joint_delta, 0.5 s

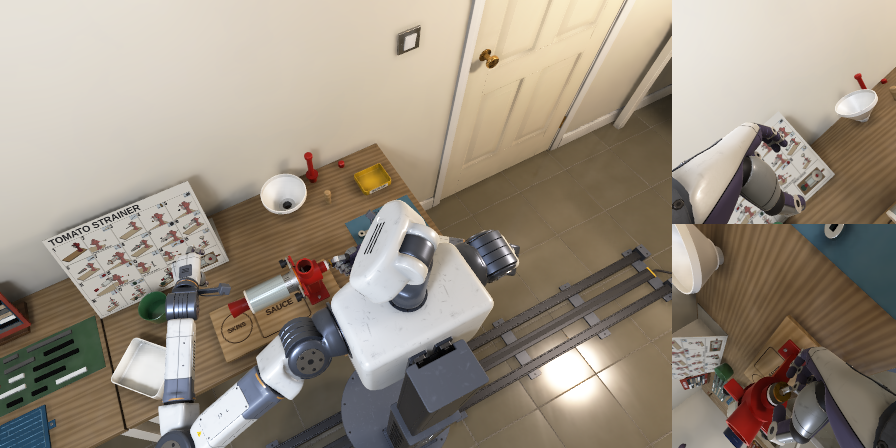R joints 11 32 -49 109 63 -41 120, 397 50 954, 4 100 6, 26 5 -96, 26, tips 16 18 107, 16 75 108, 6 43 74, -10 42 64, -21 39 59. L joints -37 67 35 125 61 -38 14, 479 402 1122, 37 -8 -93, -91 19 -38, 73, tips 15 -3 125, 24 -91 126, 6 -91 125, -10 -40 66, -22 -39 59. Torso joints 841. Base. Camera -215 212 2270, 48 -16 -86, -43 -90 -7

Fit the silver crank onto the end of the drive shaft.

R570582489495546450335510t499492508i499508509m500500500r500499501l500500500 L500501500498502502498500i500500500m500500500r500500499l501500500 B500500500
